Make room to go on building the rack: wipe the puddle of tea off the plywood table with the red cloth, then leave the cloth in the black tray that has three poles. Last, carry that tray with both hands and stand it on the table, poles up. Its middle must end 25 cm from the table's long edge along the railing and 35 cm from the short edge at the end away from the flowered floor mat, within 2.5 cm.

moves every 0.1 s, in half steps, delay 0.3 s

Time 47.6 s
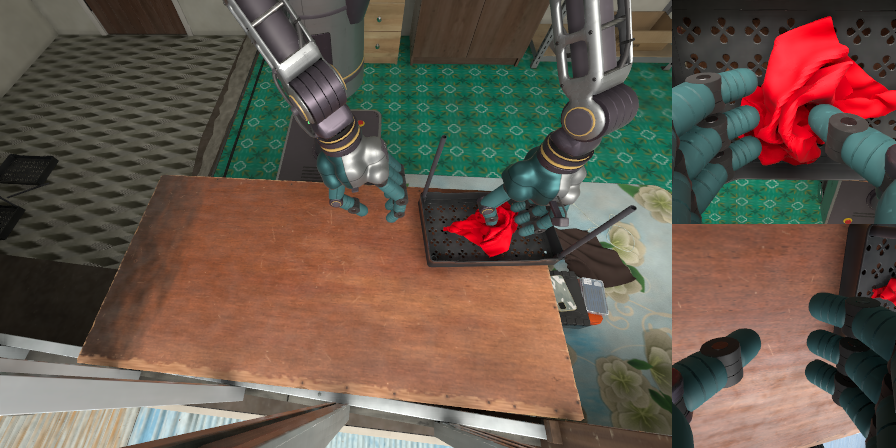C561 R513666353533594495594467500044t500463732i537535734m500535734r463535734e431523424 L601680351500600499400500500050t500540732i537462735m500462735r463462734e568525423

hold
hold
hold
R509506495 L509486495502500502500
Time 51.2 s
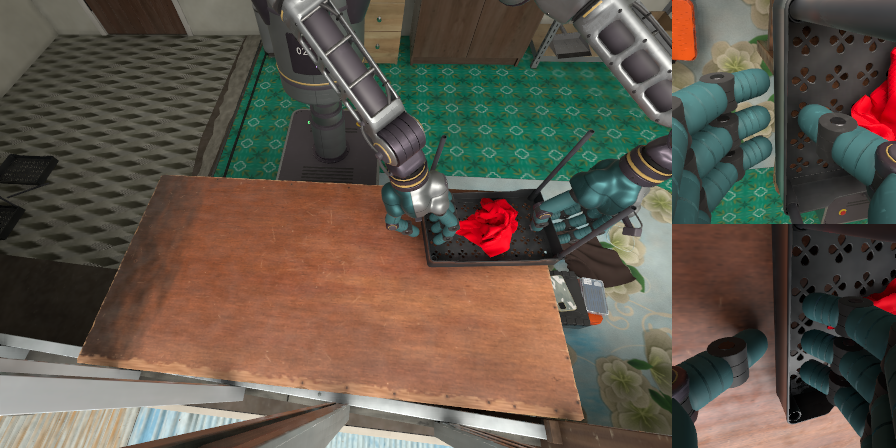C561 R548690349532595495595468500032t500469731i537530735m500530735r463530735e462556423 L632691350475597499403475500025t500528732i537476735m500475735r463476734e594580432

Rt500512496i500492498m500492498r500492498 Lt500490496i500506498m500505498r500505498
Lt500497501i500504501m500503501r500504501
Rt500506498i500496499m500495499r500495499 Li500498501m500502501r500502501
Rt500508498i500494499m500494499r500493499 Lt500501503m500502501r500496501
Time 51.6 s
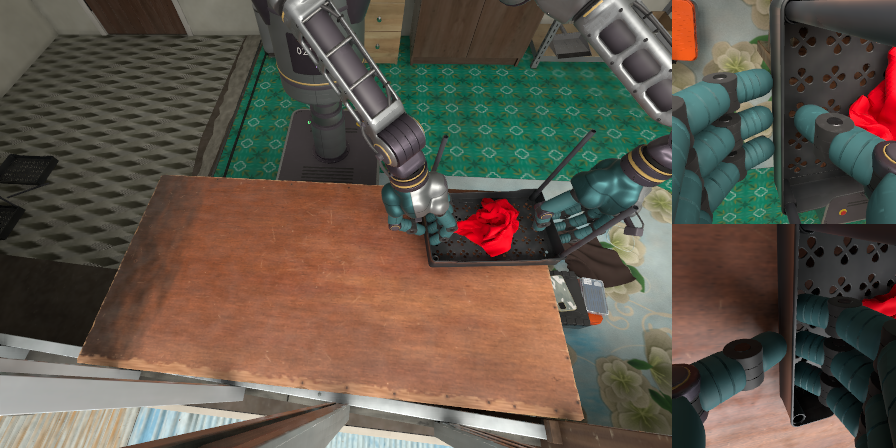C561 R548691349532595495595468500000t500490724i537517731m500517731r463517731e462557423 L633691349475597499403475500016t500522730i537479734m500478733r463479733e594580432

Rt500509497m500494499 Lt500497501m500505500
Rt500509497i500494499m500493498r500493498 Lt500496500m500501500r500497500
Rt500511496i500493498m500492498r500492497 Lt500495500m500499500
Lt500495500
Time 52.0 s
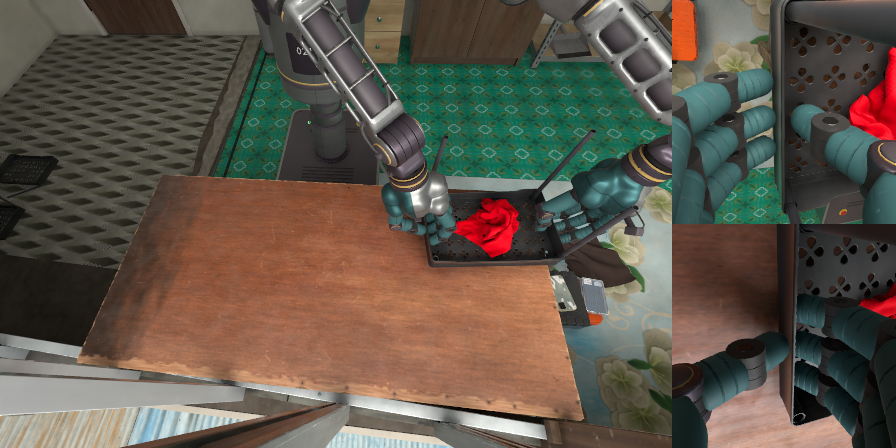C561 R548691349532594495595468500000t500490725i537515731m500515732r463516732e462557423 L633690349475597499403475500013t500521732i537477735m500480735r463478735e594580432

Ri500493498r500491498 Lt500495500
Rt500512495i500492498m500492497r500491497 L526492465t500498500i500501500m500502500r500501500
Rm500491497 Lt500493496i500505498m500506498r500505498
Rt500513495r500491497 Lt500485492i500510497m500511496r500510497
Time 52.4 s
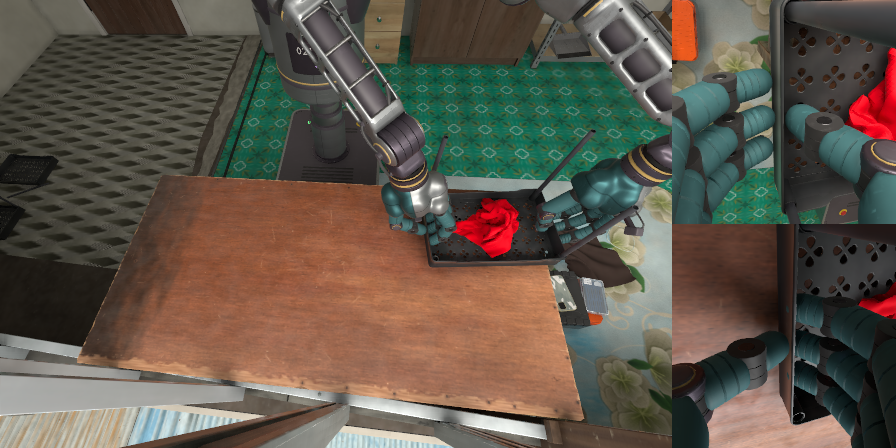C561 R548691349532594495595468500000t500490726i537515732m500515732r463515733e462556423 L633690349475597499403475500008t500515732i537477735m500479735r463476735e594580432

Lt500479489i500512496m500514495r500512496
Lm500513495
Ri500491497m500490497r500489496 Li500510496m500513495r500509497
hold
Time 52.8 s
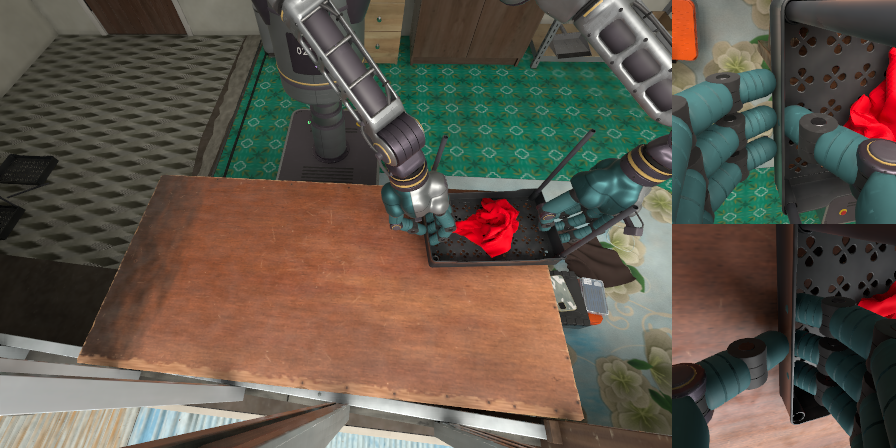C561 R548691349532594495595468500000t500490727i537514733m500515733r463515733e462556423 L633691350475597499403475500000t500509729i537481733m500481734r463481733e594580432

Lm500513495
Rt500514493i500490496
L524494469
R505508495
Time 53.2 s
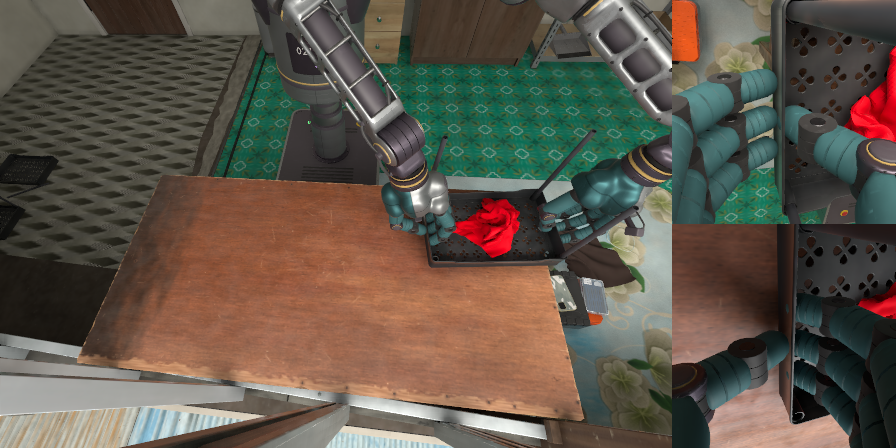C561 R548690349532594495595468500000t500490727i537514733m500515733r463515733e462556423 L633690349476597499403476501000t500509729i537482733m500482734r463481733e594580432

R505500495 L524486471
R505490495 L521476472
R503474492 L519464476498500500500
R501464494 L516462484500500502500
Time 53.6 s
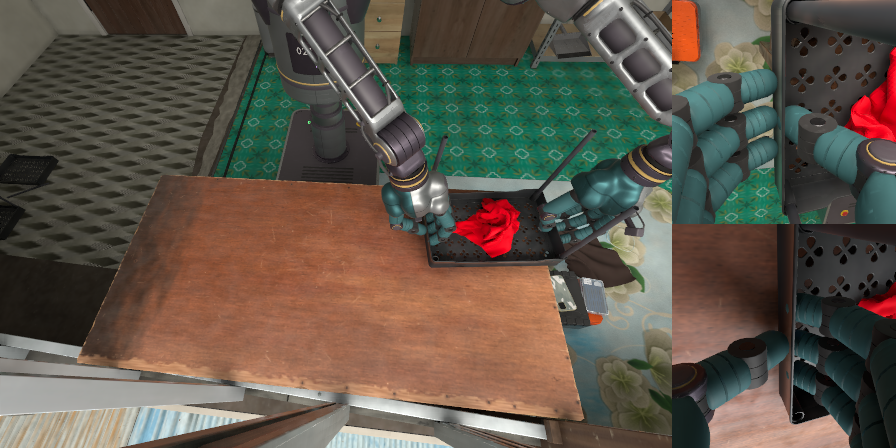C561 R548690349532594495595468500000t500490727i537514733m500514733r463515733e462556423 L633690349476597499403476501000t500509729i537482733m500482734r463481733e594580432

R503468494 L514468486502500502500
R501480494 L513486493
R501494494 L511498491
hold
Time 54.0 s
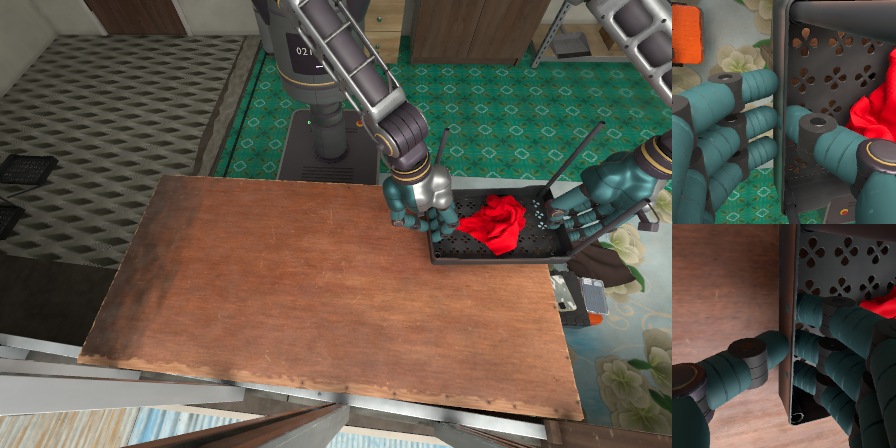C561 R549683349533594494595467500000t500490727i537515733m500515733r463514733e461550424 L633681348476597498403476501000t500509729i537482733m500482734r463481733e594570431

hold
L514506488
hold
hold
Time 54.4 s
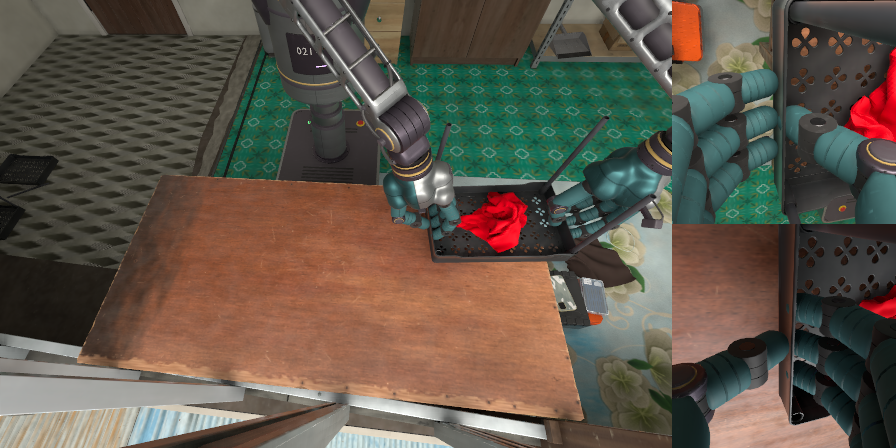C561 R548681349532594494595468500000t500490727i537515733m500515733r463514733e461549424 L633680348476597498403476501000t500509729i537482733m500482734r463481733e594568431

R491504493 L497508492502500502500
R475502491 L479510493503500504500
R451496488500502500500 L455504487
R433494486 L436498478502502502500
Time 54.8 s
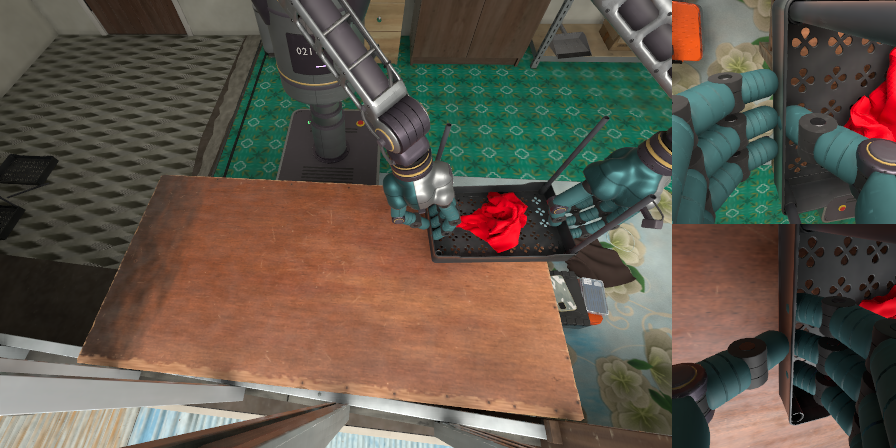C561 R548682349532595494595468500000t500490727i537515733m500515733r463514733e460549424 L632681348476597499403476501000t500509729i537482733m500482734r463481733e594568431

R416496482502502498500 L416494478
R405500483 L404496478504504502500
R401502482502502500500 L400500476
R403504482 L400504476
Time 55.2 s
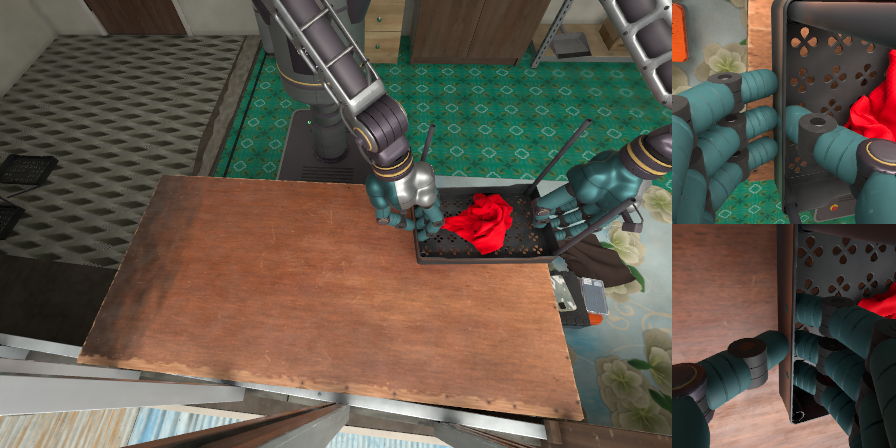C561 R533680347532594493595468499000t500490727i537514733m500514733r463515733e449543422 L618680346475597499403475501000t500509729i537482733m500482734r463482733e589554428

R403504482502502500500 L402504478502502502500
R403504482502502500500 L402504478
R403504482 L400502476502504504500
R403506482502502502500 L400504476
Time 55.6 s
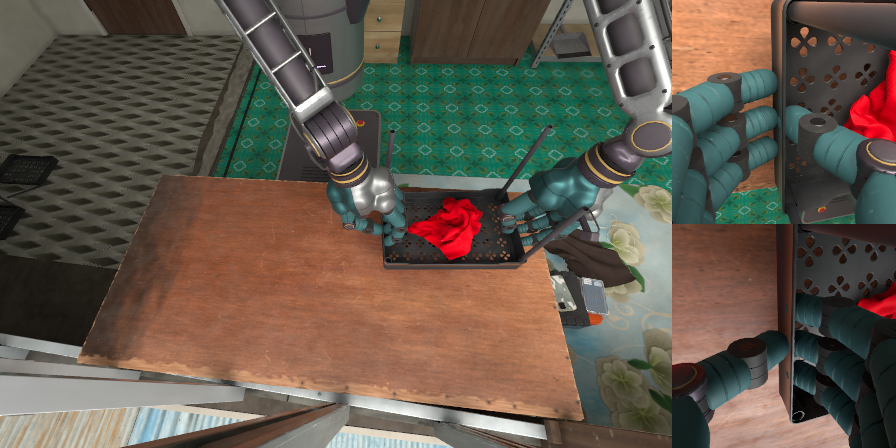C561 R511680344533594493594467498000t500490727i537514733m500514733r463515733e433538420 L596680342475597501403475502000t500509729i537482733m500482734r463482733e579543423

R403504482 L400504476
R403504482502502500500 L400504476502502502500
R401504482 L400504476
R401504482502502500500 L398504476500504504500
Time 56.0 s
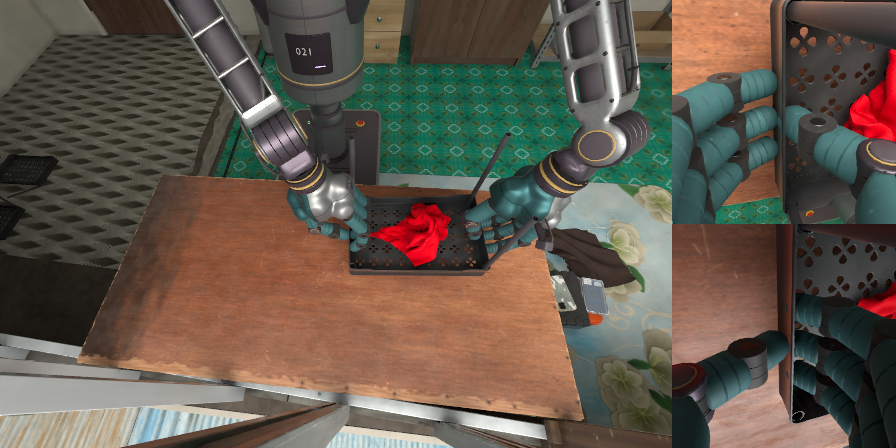C561 R489680341532594493595468496000t500490727i537514733m500514733r463515733e419536421 L574680338475597501403475504000t500509729i537482733m500482734r463482733e569537420

R403506482 L400504476
R403504482500502500500 L400504476
R403504482500502500500 L400504478502502502500
R403504482 L398504478e434462494
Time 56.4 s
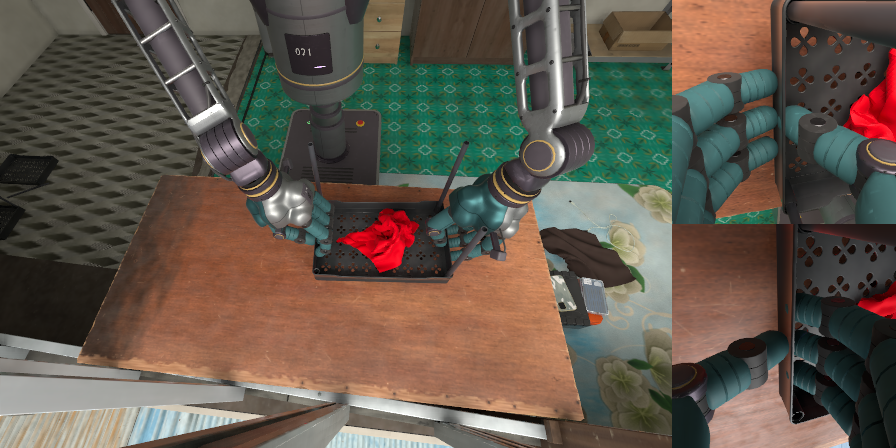C561 R467680338532594493594467495000t500490727i537514733m500514733r463515733e404536422 L552680334475597501403475505000t500509729i537482733m500482734r463482733e559534416

R403506482502502500500 L398504476500504502500i500509497r500510496e438466495
R403504482500504500500 L398504476e434470494
R403504482 L398504476e428472495
R403502482500502500500 L398504478500502504500e426476495
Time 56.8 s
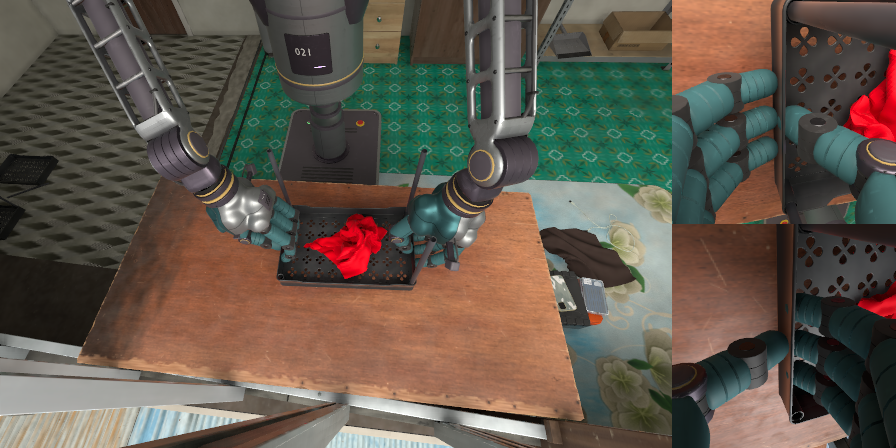C561 R448680335532594493594467494000t500490727i537514733m500514733r463515733e395537424 L532680331475597502403475506000t500509729i537482733m500482734r463482733e550533414

R403504482 L398504476
R403506482500502502500 L398504476500502504500
R403506482 L398504478
R405504483500504500500 L398504478500502502500
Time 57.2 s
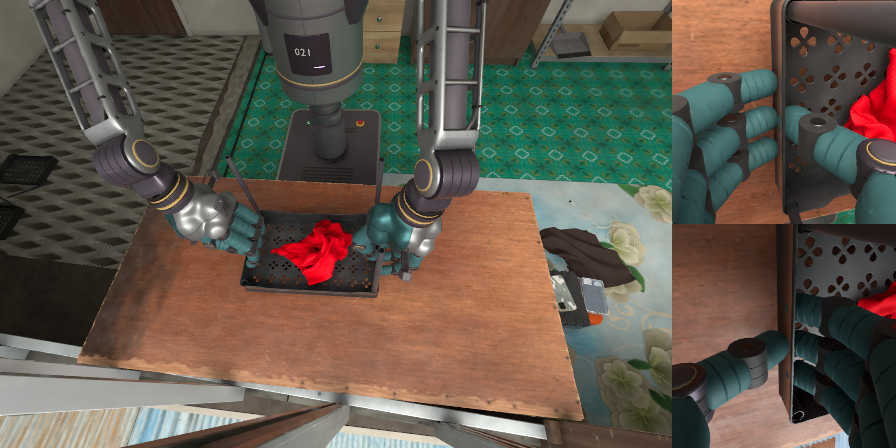C561 R423680331532594492594467493000t500490727i537514733m500514733r463515733e381540428 L507680326475597503403475508000t500509729i537482733m500482734r463482733e535535411

R405504483t500516493i500491497m500490496r500490496 L398504478
R403504482 L396504475500504504500
R409508483500502500500 L400508476
R415512484 L408512479
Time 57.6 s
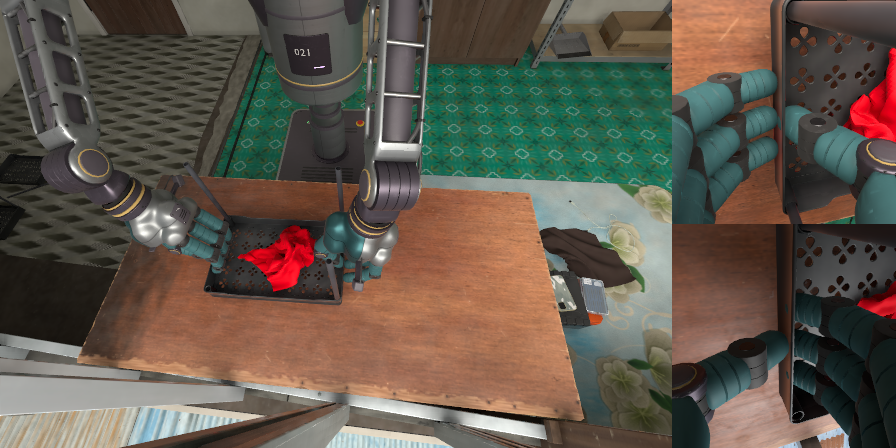C561 R400681328532594492594467491000t500490727i537514733m500514733r463515733e373546430 L485681322476597503403475509000t500509729i537482733m500482734r463482733e522540409

R427520485 L418518482
R441526487 L431526486
R461534489500502502500 L451532488
R477536491 L469534490
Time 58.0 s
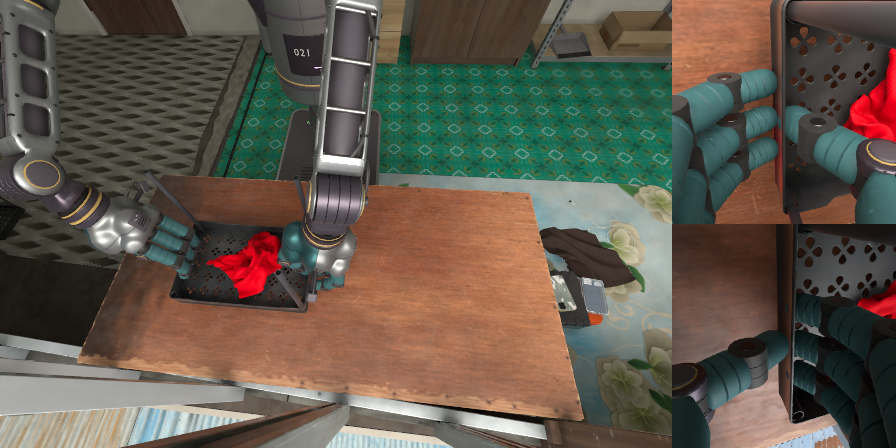C561 R380682326532594492594467491000t500490727i537514734m500514734r463515734e369555431 L465682318475597504404475510000t500509729i537482733m500482734r463482733e510548409

R495532493 L485532492
R502526496 L493528495
R508520497 L498520496
R508512497 L500514498
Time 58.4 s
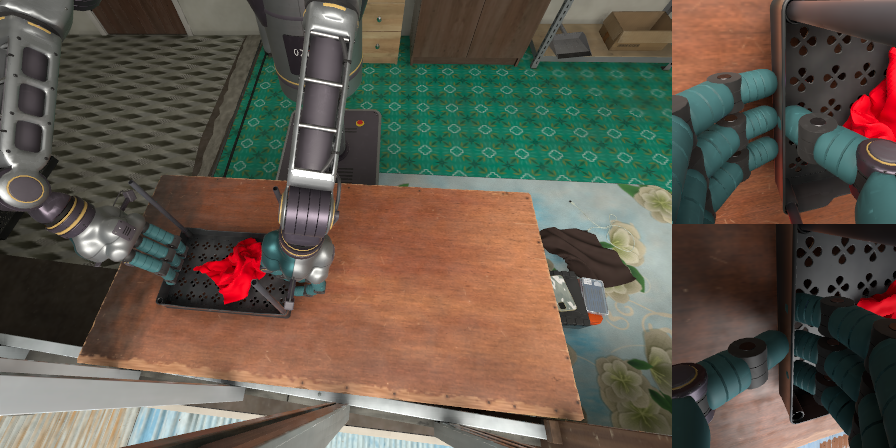C561 R373688324532594492594467490000t500490727i537514734m500514734r463515734e369563431 L458688316475597504404475510000t500509729i537482733m500482734r463482733e505555409

R510510499
hold
hold
Rt500513494i500493497m500492497r500492497 Lt500485493i500507498m500512496r500508497
